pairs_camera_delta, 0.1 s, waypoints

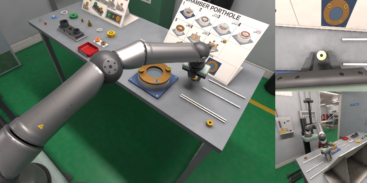R 280 -73 858, 23 34 91, 81 46 -37, 37. Base. Camera 621, 2 -65 -76

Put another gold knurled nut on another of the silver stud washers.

position x=+0 y=+2 z=+3 rotation rx=-0.1 ry=+0.0 rz=-0.2 | base forward=+0 left=+0 turn_left=+0.0
